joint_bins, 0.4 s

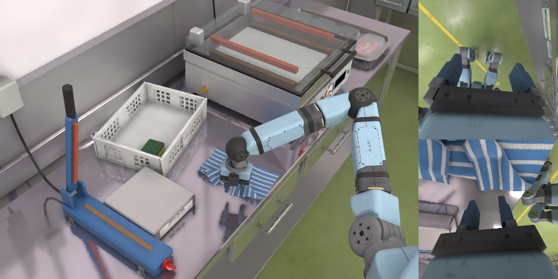R joints 33 115 -44 116 106 -74 122, 358 -635 904, 1 0 -100, -92 40 0, 39. L joints 89 9 -65 86 87 -115 76, 575 -14 1031, 0 0 -100, 0 -100 0, 94. Torso joints 120. Camera 609 420 2071, -11 -74 -66, -99 15 1

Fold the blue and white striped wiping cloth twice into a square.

129 129 126 130 128 129 126 106 128 128 128 128 128 128 128 255 128
